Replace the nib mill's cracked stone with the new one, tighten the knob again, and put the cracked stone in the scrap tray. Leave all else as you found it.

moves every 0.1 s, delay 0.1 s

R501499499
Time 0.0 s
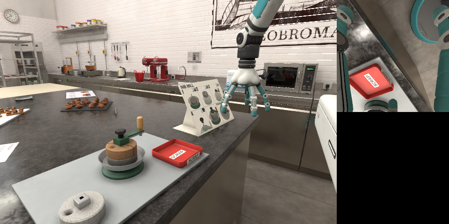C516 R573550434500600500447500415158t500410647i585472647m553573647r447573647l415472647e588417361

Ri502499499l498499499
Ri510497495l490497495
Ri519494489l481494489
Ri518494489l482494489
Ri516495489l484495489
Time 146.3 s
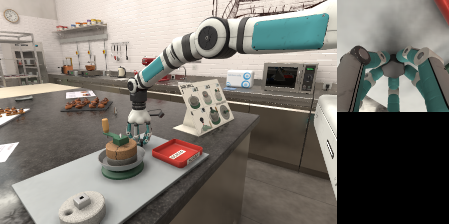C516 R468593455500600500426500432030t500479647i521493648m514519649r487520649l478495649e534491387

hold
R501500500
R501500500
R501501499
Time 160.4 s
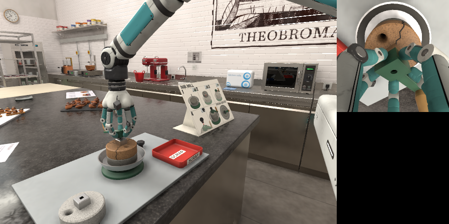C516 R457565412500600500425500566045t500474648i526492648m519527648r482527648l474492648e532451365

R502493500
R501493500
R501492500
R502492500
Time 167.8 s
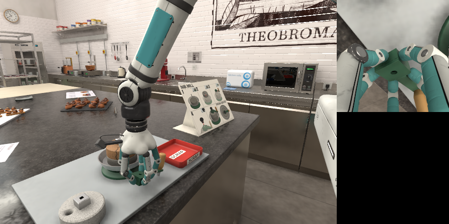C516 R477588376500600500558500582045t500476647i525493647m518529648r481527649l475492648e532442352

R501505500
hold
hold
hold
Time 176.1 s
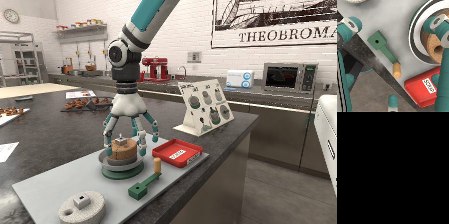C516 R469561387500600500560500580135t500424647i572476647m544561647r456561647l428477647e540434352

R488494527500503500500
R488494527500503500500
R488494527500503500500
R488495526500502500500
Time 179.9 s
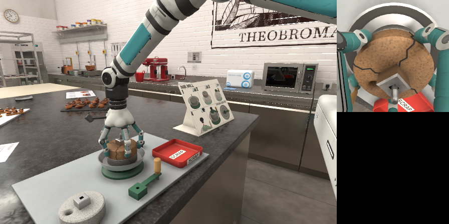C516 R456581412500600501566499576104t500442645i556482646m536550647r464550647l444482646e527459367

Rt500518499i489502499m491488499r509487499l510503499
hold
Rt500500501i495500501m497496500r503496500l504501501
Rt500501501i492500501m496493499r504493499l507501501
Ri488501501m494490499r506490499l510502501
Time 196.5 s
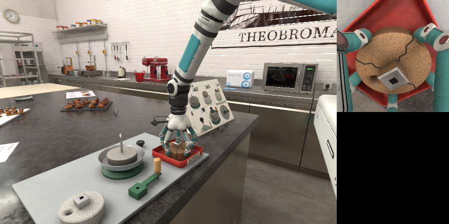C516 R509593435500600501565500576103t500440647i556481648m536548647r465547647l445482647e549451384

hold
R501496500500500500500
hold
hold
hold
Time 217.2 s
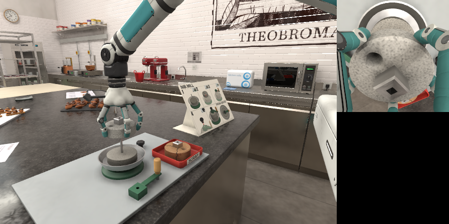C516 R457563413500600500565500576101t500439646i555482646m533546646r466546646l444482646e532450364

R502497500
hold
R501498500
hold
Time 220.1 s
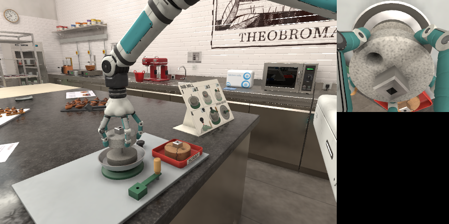C516 R457572413500600500565500576101t500439646i555483646m533547646r466546646l444482646e530454366

R502502500
R502502500
R501501500
R501501500
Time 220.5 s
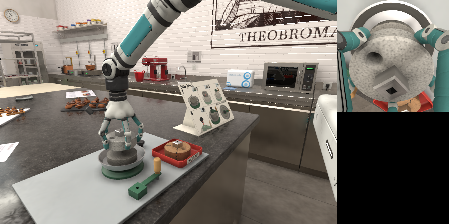C516 R457575413500600500565500576101t500439646i555483646m533547646r466546646l444482646e529456366

R501501500
R502501500
R502501500i460513488m472467486r529467486l542511488
R502501500
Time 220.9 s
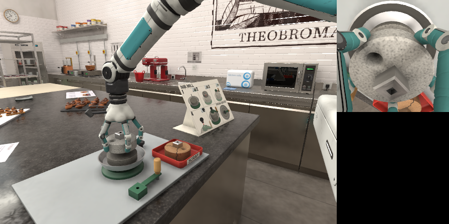C516 R457577413500600500565500576101t500439646i555483646m533547646r466546646l444482646e529457367

R502501500
R502501500
R502501500
R502500500
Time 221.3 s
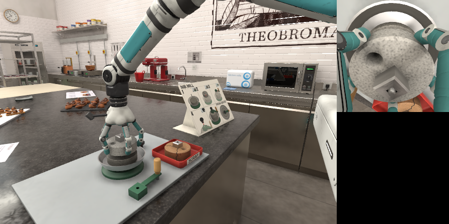C516 R457580413500600500565500576101t500439646i555483646m533546646r466546646l444482646e528458367

R502500500
R502500500
R501499500
R501498500
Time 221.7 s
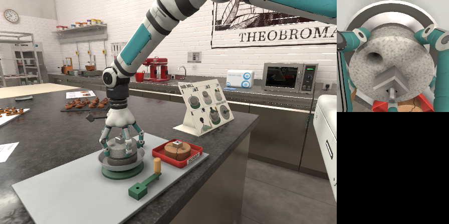C516 R457581413500600500565500576101t500439646i555483646m533546646r466546646l444482646e528459367

R502498500
hold
R501497500
R501498500
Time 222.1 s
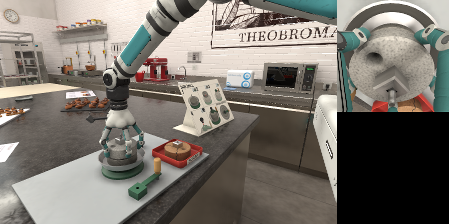C516 R457582412500600500565500576101t500439646i555483646m533546646r466546646l444482646e527460367

hold
R502497500
R502497500i460512488m473467487r530468486l542512488
R502498500
R502499500
hold
R502500500
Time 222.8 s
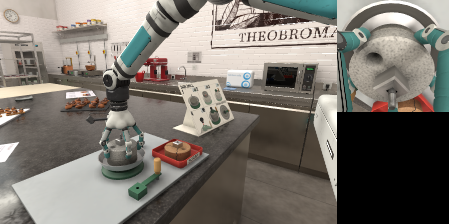C516 R457583412500600500566500575101t500439646i555483646m533546646r466547646l444483646e527460367

R502501500
hold
R501496500
hold
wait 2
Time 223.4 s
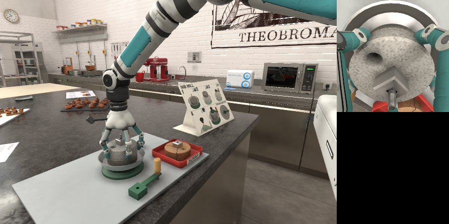C516 R457582412500600500566500576101t500439646i555482646m533546646r467547646l444483646e527460367

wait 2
R502497500t500525496i465511491m476471490r525471490l536509491
R502500500t500511499i485505498m489488498r511488498l516504498
Rt500499500i500500501m500500501r500500501l500500501
Ri501500500m500501500r500501500l499500500
R501501500
Rt500499500i500500499m500500499r500500499
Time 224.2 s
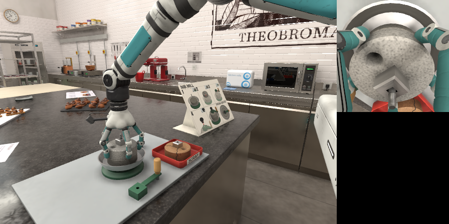C516 R457582412500600501565499576106t500437646i557482647m535548647r465548647l442482647e527461367

Rt500498500i501499500m501501500r499501500l499499500
Rt500495500i506498500m504505500r496505500l495498500
Rt500492500i510496500m507510500r493509500l490496500
Rt500495500i508497500m505507500r495507500l492497500
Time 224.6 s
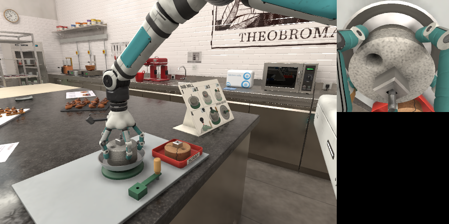C516 R457583412500600500565500576113t500433646i561481646m537551647r463551646l439481647e527461367

Rt500498500l496498500
Rt500501500i501500500
R502498501
R502494501
R502490500
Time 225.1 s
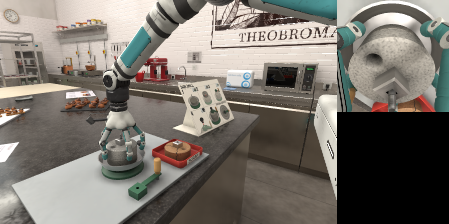C516 R457583413500600500565500576124t500430646i567479646m541556647r459557646l433479647e527460367

R501485500
R501481500
R502479500499500500500
R502479500
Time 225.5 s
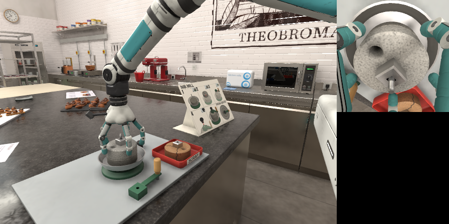C516 R457576413500600500565500576124t500430646i567479646m541556647r459557646l433479647e529456366

R501480500
R501480499
R501480499
R502480499
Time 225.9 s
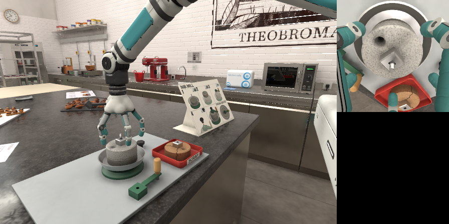C516 R457567412500600500565500576124t500430646i567479646m541556647r459557646l433479647e531451365

R502484499
R502488500
hold
R502498500
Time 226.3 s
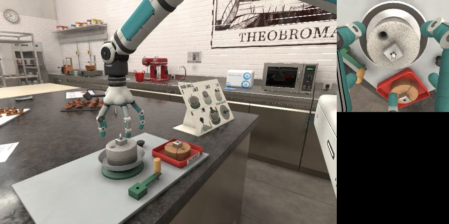C516 R457561412500600500565500576124t500430646i567479646m541556647r459557646l433479647e533449364

R501499500
hold
Rt500502500i498500500m499498500r501498500l502500500
R503498497t500506500i495501500m497496500r503495500l505501500
R504497494t500509500i491503500m495493500r505493500l508503500
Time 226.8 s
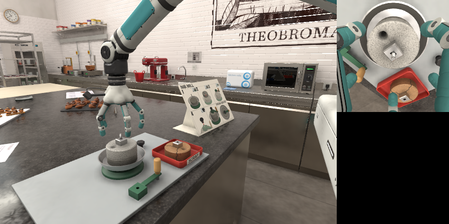C516 R457561412500600499565500576122t500431646i566479646m540556647r459556646l434478647e533448364

R505497491500499500500t500510500i490503500m494491500r506491500l510503500
R506496489t500507500i489504500m493491500r507491500l511504500
R507496486t500505500i489504500m493491500r507490500l511504500
R509496483t500504500i489504500m493491500r507490500l511504500
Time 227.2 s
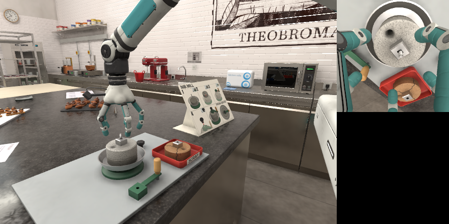C516 R459560407500600500565500576099t500442646i554482646m533546647r466546646l445482647e534445361

R511497480500499500500t500506500i489504500m493490500r507490500l511503500
R512498478t500508500i490503500m494491500r506492500l511503500
R513499478500499500500t500510500i495501500m497496500r503496500l505501500
R513500478t500511500i496501500m498497500r502497500l505502500
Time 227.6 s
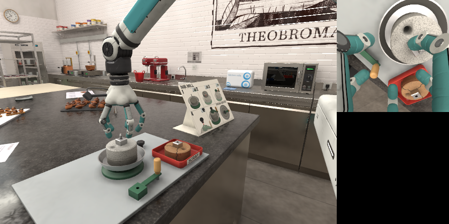C516 R463560398500600500564500577076t500450646i542487647m526535647r474535646l458486647e537438356

R513503477500499500500t500503500i494502499m496495499r504495499l506502499
R513506477t500510497i481506494m488484494r512484494l519506494
R514508478499499500500t500501500i499500500m500499500r501500500l501500500
R514510479t500506499i496501499m497496499r503497499l504502499
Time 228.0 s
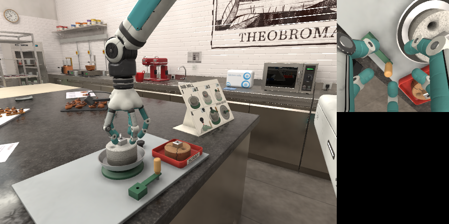C516 R469562388500600500563500578053t500460645i530490644m519526644r481526644l470490644e539434352

R513512481500499500500t500498502i509497503m506508503r494508503l491497503
R511513484
R510515487
R510518489500499500500
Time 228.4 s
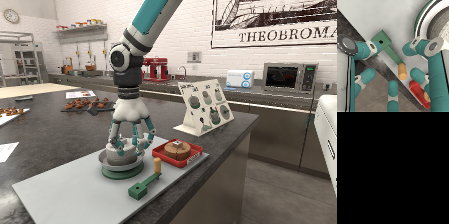C516 R473568380500600500562500579064t500459647i537488646m523532646r477532646l463488646e539433349

R509519491
R507518493
R506516496500499501500
R505513497
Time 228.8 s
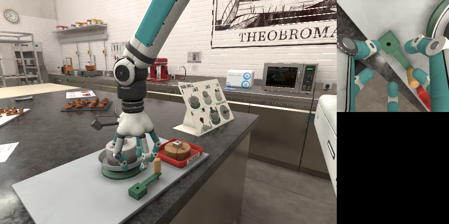C516 R476576376500600500561500579066t500459647i538487647m524533647r476533647l462487647e536436350

R504510498
R503507499
hold
hold
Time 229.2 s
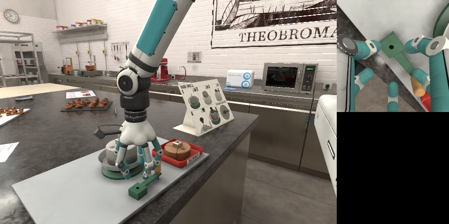C516 R477581375500600500561500580066t500459647i538487647m524533647r476533647l462487647e535437350

R501499500
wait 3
R502500501t500503500i498501500m498498500r502498500l502501500
R502502501t500506498i492503498m495493498r505494498l508503498
R501505501t500502500i499501500m499499500r501499500l501501500
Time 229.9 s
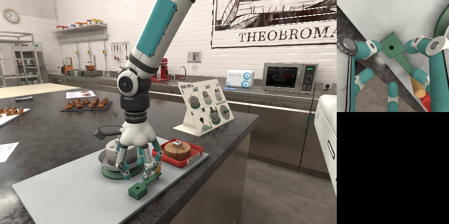C516 R477581375500600500561500580060t500462646i536488646m522531646r478531646l464488646e535438350

R501507500t500503499i497501499m498497499r502497499l503501499
R501508500t500499501i502499501m501502501r499501501l498499501
R501509501
R502510501
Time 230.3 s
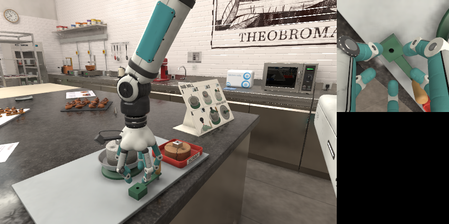C516 R477585376500600500561500580059t500463647i535489646m522530646r478530646l465488646e533440351

R502510501
R502510501499500500500
R502511501
R502511501
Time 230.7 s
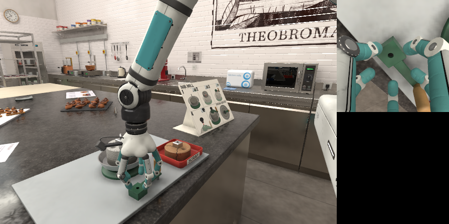C516 R477590376500600499561501580059t500462647i536488647m522531647r478530647l464488647e531444353

R501510501
R501510500
R501510500
R501508500
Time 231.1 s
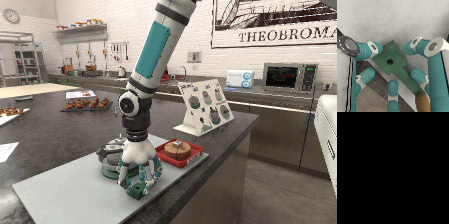C516 R477595376500600499561501580060t500462647i536488647m522531647r478530647l464488647e528447354

R502507500
R502505500
R501503500
R501501501
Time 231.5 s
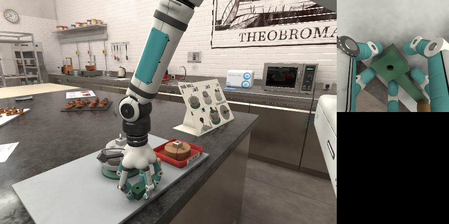C516 R477598376500600499561501580060t500462647i536488647m522531647r478530647l464488647e527449354

hold
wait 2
Rt500504500i497501500m498497500r502497500l504501500
Rt500505500i495502500m497496500r503496500l505502500
Rt500505500m497496500r503496500l505502500
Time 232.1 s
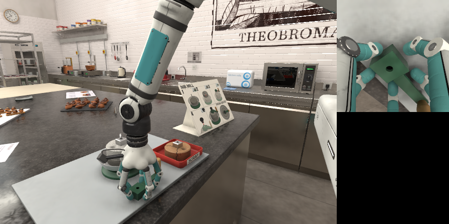C516 R477598376500600499561501580054t500465647i534489647m521529647r480529647l467489647e527449354

Rt500501500i495502500m497496500r503496500l505502500
Ri495502500m497496500r503496500l505502500
Ri495501500m497495500r503496500l505502500
Ri495501500m497495500r503496500l505502500
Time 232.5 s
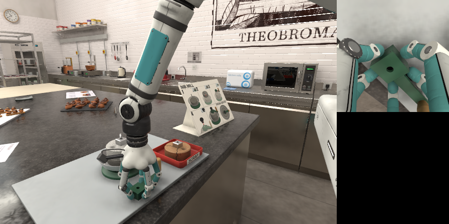C516 R477598376500600499561501580046t500466647i528491647m517524647r483524647l472491647e527449354

Ri495501500m497495500r503496500l506502500
Ri499500500m497495500r503496500l501500500
Ri500500499m496495500r503496500
Rm497497499r503495500
Rt500511496i484505493m491488492r508488493l517505492
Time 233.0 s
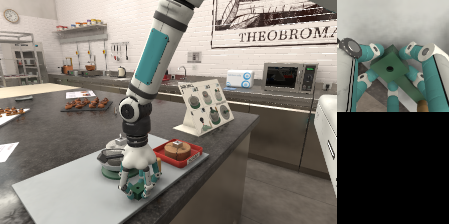C516 R477598376500600499561501580040t500465647i527491647m515519648r486520648l473491648e527449354

Rt500522490i471509484m483478482r516478483l530510482
Rt500529484i463512474m478471473r521471473l539513472
Ri464511476m479471475r521472475l538511474
Rt500527486i464510476m480472476r520473476
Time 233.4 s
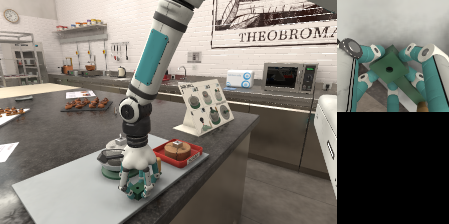C516 R477598376500600499561501580034t500468646i525493646m513518646r488518646l475493646e527449354

Rr519473476
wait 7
Rt500527486i464508476m481472476r518472476l537509474
hold
hold
hold
hold
hold
R501496500
R501494500
R502492500m482472477l538508474
R502490500
